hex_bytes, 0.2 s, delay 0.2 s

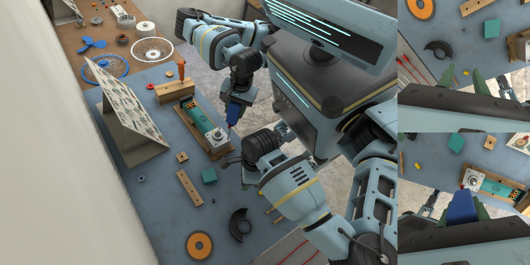R 143 619 547, -1 100 0, -89 0 45, 42. L 166 694 320, 0 100 0, 9 0 100, 42. Base. Camera 861, 2 81 59, 100 -3 0

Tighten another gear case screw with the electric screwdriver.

7F67F981B800800800FE38008008008008008009E7800800800
